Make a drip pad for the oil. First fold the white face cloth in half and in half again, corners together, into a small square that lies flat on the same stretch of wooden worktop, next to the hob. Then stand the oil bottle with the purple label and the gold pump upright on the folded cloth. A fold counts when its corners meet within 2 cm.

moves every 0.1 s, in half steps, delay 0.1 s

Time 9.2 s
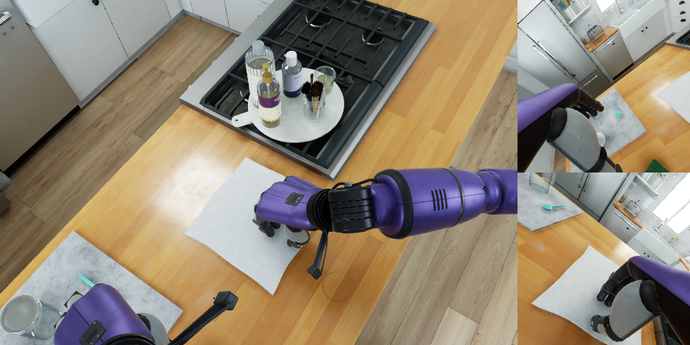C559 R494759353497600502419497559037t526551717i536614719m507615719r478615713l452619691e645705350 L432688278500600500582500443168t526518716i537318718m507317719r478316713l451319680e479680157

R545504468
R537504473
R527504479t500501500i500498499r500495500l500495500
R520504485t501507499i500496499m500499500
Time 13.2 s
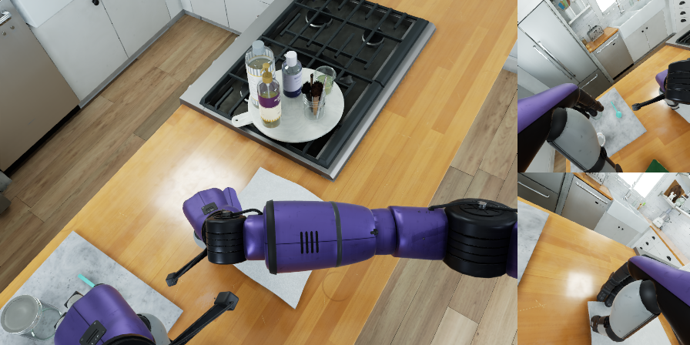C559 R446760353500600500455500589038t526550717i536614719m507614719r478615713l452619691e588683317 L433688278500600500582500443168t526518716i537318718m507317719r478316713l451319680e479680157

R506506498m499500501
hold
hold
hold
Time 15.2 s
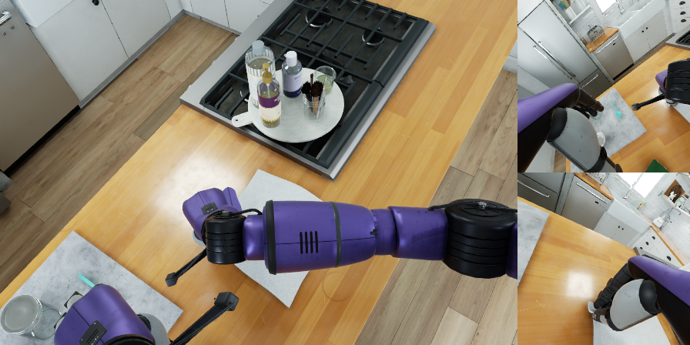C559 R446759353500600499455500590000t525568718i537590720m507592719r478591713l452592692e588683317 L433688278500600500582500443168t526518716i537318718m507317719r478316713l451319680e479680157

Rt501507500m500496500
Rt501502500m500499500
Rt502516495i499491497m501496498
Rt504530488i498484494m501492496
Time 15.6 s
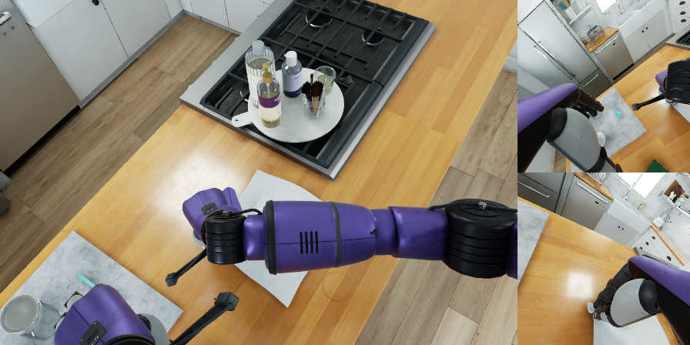C559 R446759353500600500455500590000t525571719i537589720m507588719r478588713l452591691e588683317 L433688278500600500582500443168t526518716i537318718m507317719r478316713l451319680e479680157

Rt505540483i498478491m501489495
Rt506538484
R504502500
hold
R504504498
R504504498i496478491
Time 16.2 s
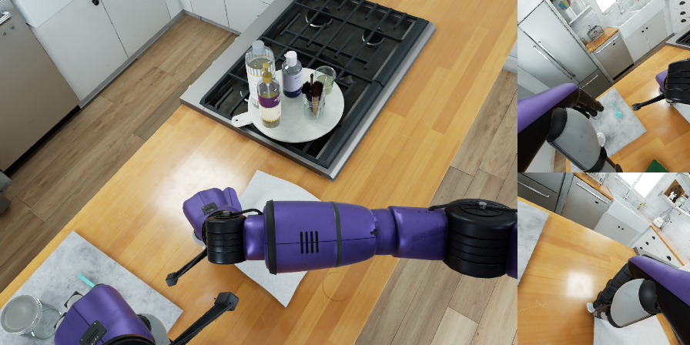C559 R446759353500600499455500590000t525574717i538589720m507585718r478588713l452591691e588683317 L432688278500600500582500443168t526518716i537318718m507317719r478316713l451319680e479680157

hold
hold
R504504500
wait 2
R504506500
hold
R504504500
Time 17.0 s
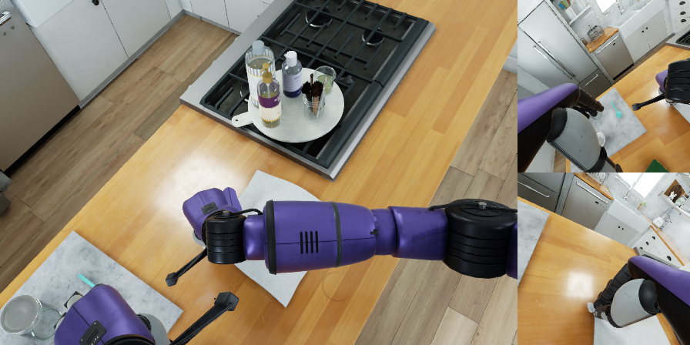C559 R446759353500600499455500589000t525574717i537590720m507585718r478588713l452591691e588683317 L433688278500600500582500443168t526518716i537318718m507317719r478316713l451319680e479680157

hold
hold
R506488498500496502500
R510474496502494504500
R514458494502490506500m501492496
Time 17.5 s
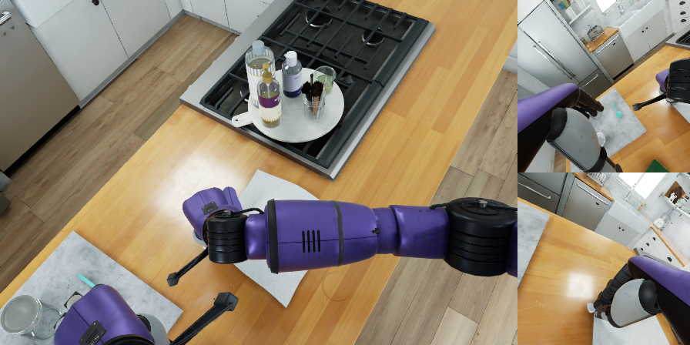C559 R446758353499600500454499589000t525575717i537590720m507585718r478588713l452591691e589683318 L432689278500600500583500444168t526518716i537318718m507317719r478316713l451319680e479680157

R518444489502484506500
R525432483500476506500
R535430477500470508500
R543438474502468508500e556510552
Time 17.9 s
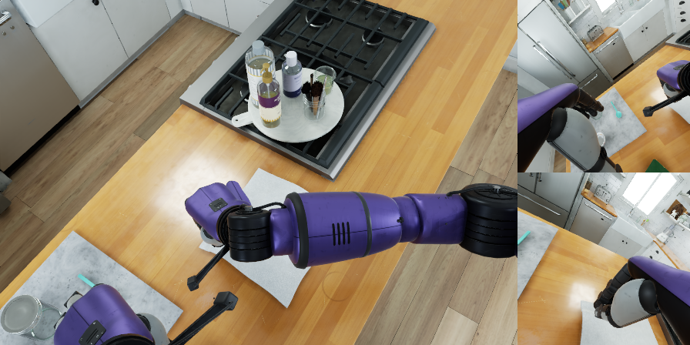C559 R450746350492600503443492582000t525575717i537590720m507585718r478588713l452591691e599688328 L432688278500600500582500443168t526518716i537318718m507317719r478316713l451319680e479680157

R549452472502466508500t501498500i500501499m500506501r500504500l500504500e558508552
R551466468500464508500
R553478466500464506500t501498500
R557490464502466506500t502512496i500493497m500498499
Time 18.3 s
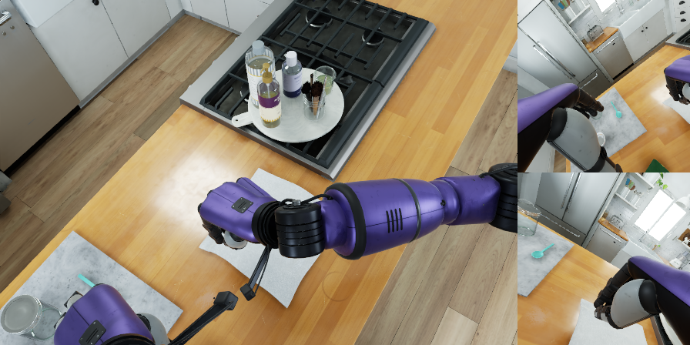C559 R459736343481598506425482564000t525573717i537592720m507591719r478592713l452595691e617693342 L432688278500600500582500443168t526518716i537318718m507317719r478316713l451319680e479680157

R561502462504466508500t503517495i499490497m500496498
R563514460504466510500t502511497i500494498m500497499e577518533
R565522460504466510500t502502499i500497499m500500499
R565528460506466510500t501497500i500500499m500501500
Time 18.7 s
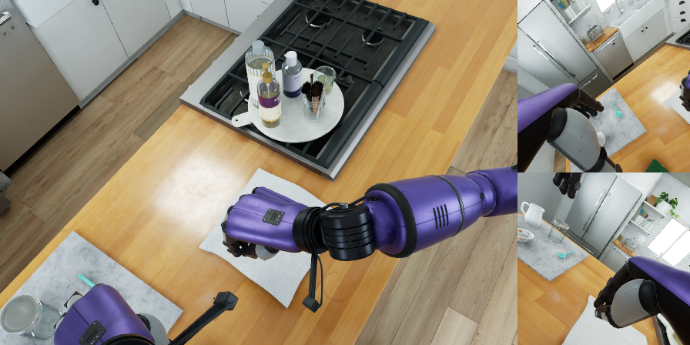C559 R471737335472596507414471542000t525575717i537592720m507590719r478592713l452595691e636699350 L432688278500600500582500443168t526518716i537318718m507317719r478316713l451319680e479680157

R565532458506468510500t501498500
R561534460504472508500t501501499i500499499m500499500
R553532466504476506500i500498500m500499500
R541528475502480504500
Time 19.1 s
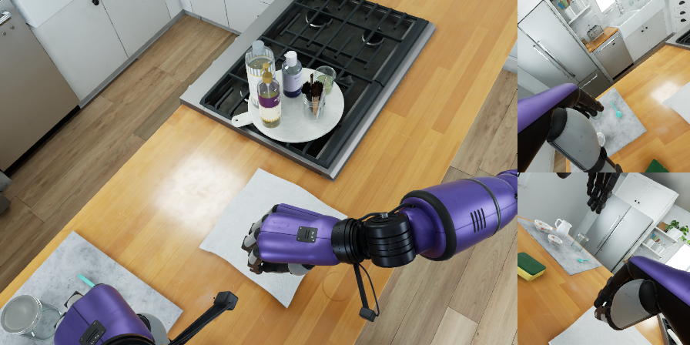C559 R484743327462592507410461520000t525573717i537593719m507591719r478592713l452595691e657703355 L433688278500600500582500443168t526518716i537318718m507317719r478316713l451319680e479680157

R531524481502486504500t501502500e522494509
R518514487500492502500e504492506
Re488494500
hold
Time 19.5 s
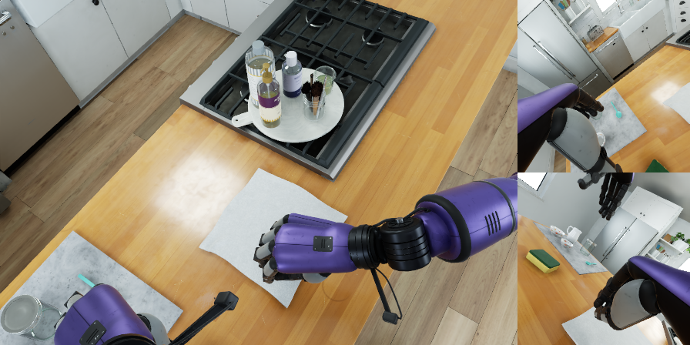C559 R488747323458591506410457511000t525573717i537592720m507590719r478592713l452595691e666704357 L432688278500600500582500443168t526518716i537318718m507317719r478316713l451319680e479680157

hold
hold
hold
hold
Ri499498499
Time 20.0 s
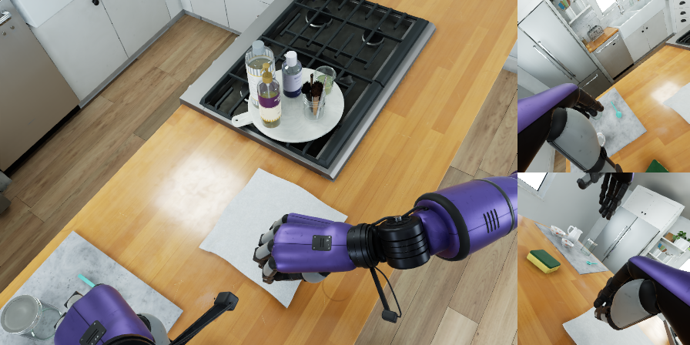C559 R488747323459591505410459511000t525573717i537592720m507590719r478592713l452595691e666703357 L432688278500600500582500443168t526518716i537318718m507317719r478316713l451319680e479680157

Rt502503499
hold
R498496502498504498500t501498500i500502500m500504500r500504500l500504500
R492496504498508496500t501487501i501514502m500509500r500513500l500510500
R484494509496514494500t501478501i500516501m500521500r500521500l500513500
R480494513496518492500t501480500i500516499m500516500l498517500
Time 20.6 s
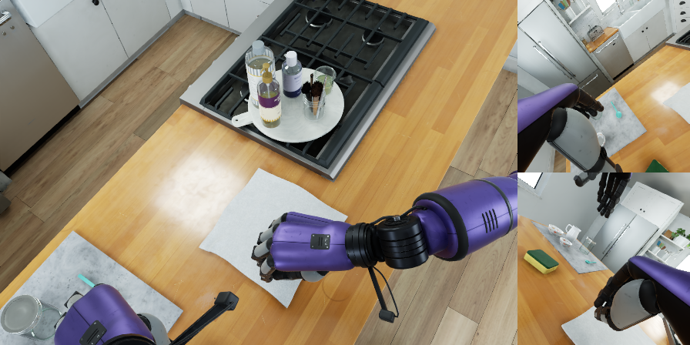C559 R487747324460592505409460514000t525569717i537596720m507594719r478597713l452600691e664704357 L433688278500600500582500443168t526518716i537318718m507317719r478316713l451319680e479680157

R475490517496522492500i500511499m500513501r500510500l501512500
R469490519496526490500t500496500i500506499m500505500l501509500
R467492519494530488500m500503500
R463490523496532488500
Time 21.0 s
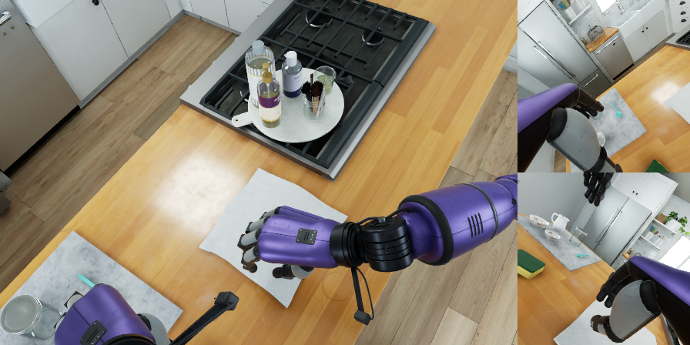C559 R482746328467594506411467531038t526550717i537614720m507613719r478615713l452617691e654706353 L433688278500600500583500444168t526518716i537318718m507317719r478316713l451319680e479680157

R463488525496532488500
R463490523496530488500
R461490525496530488500e401480461
R461492525496532488500e399474459
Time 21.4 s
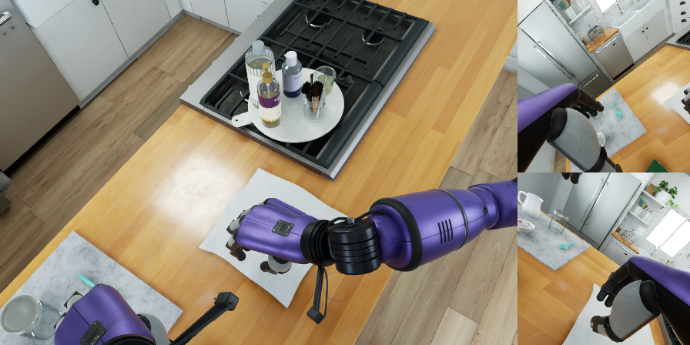C559 R475745334478597506418478553039t526549718i537614719m507614719r478615713l452619691e637705346 L432688278500600500583500444168t526518716i537318718m507317719r478316713l451319680e479680157

R459492529496532488500
R457494529498532490500
R455496532498530490500
R455500532498530490500
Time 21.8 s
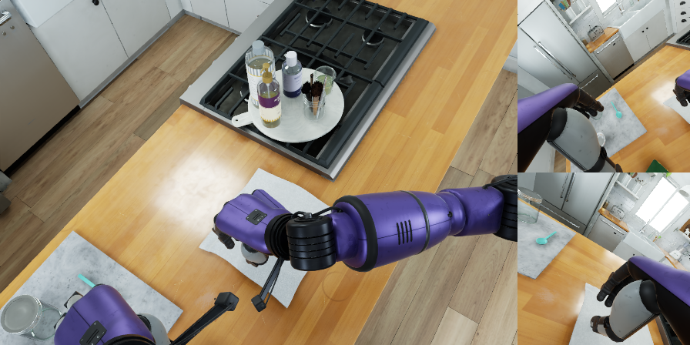C559 R466744341489599503431490572039t526549718i537614719m507614719r478615713l452619691e618700338 L432688278500600500583500444168t526518716i537318718m507317719r478316713l451319680e479680157

R451504536498530492500
R451510536500528494500
R455516534502522496500
R461518531504516500500
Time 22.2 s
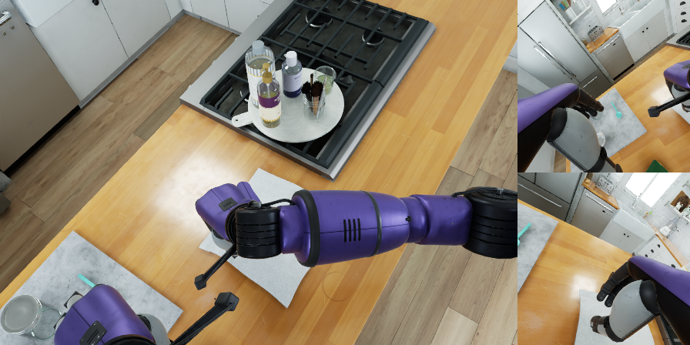C559 R456747348500600498448501585039t526549718i537614719m507614719r478615713l452619691e599690327 L432689278500600500583500444168t526518716i537318718m507317719r478316713l451319680e479680157

R473516525506510504500
R485514517
R494508508
hold
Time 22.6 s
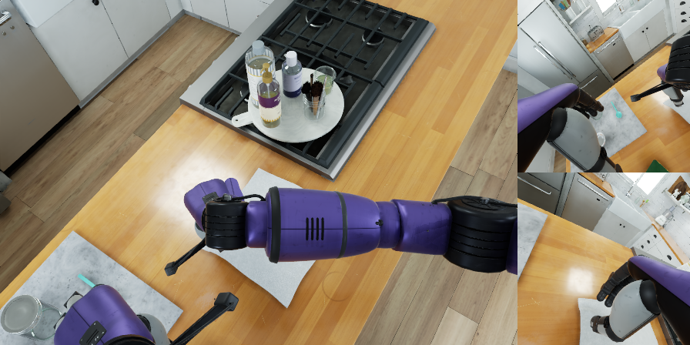C559 R449751353503600497455504589039t526549718i537614719m507614719r478615713l452619691e589683319 L432689278500600500583500444168t526518716i537318718m507317719r478316713l451319680e479680157

hold
R502500500
R500514498
R500530496502502502500
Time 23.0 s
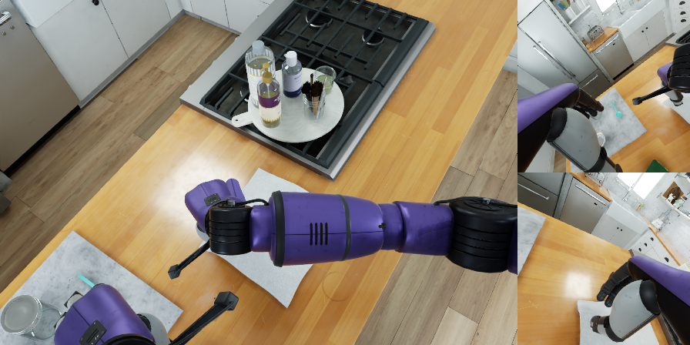C559 R449751354500600500455500589039t526549718i537614719m507614719r478615713l452619691e591685320 L432688278500600500582500443168t526518716i537318718m507317719r478316713l451319680e479680157

R500536494
R500534496502500504500
R502524498
R504514498
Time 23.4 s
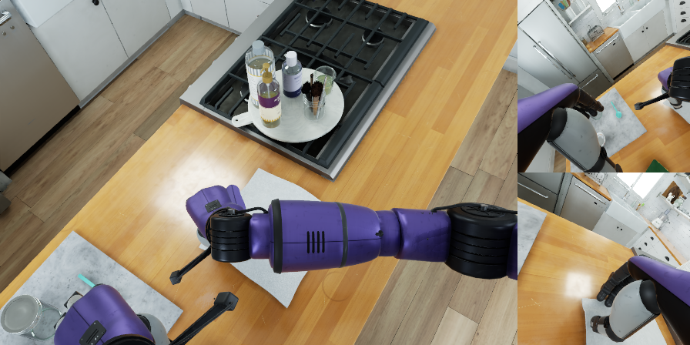C559 R448759354499600501455499589039t526549718i537614719m507614719r478615713l452619691e590687317 L432689278500600500583500444168t526518716i537318718m507317719r478316713l451319680e479680157

R504510500
Rt501501500
R504508498
hold
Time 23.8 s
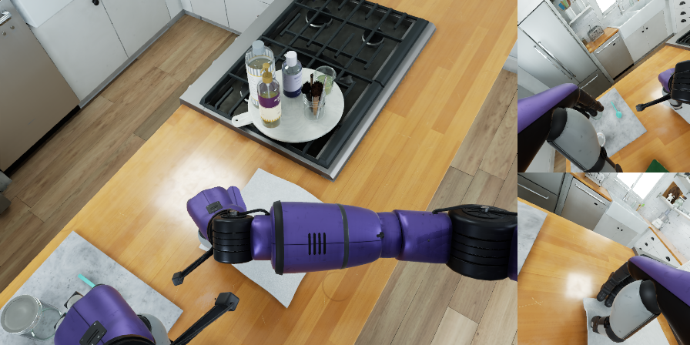C559 R448759354499600500455499589039t525549717i537614719m507614719r478615713l452619691e591688317 L433688278500600500583500443168t526518716i537318718m507317719r478316713l451319680e479680157

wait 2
Rt502501501
Rt502502500i500498500m500498500r500497500l500497500
Rt501505500i500496500m500496500r500495500l500495500
R504508500t501506500i500496500m500495500r500495500l500495500
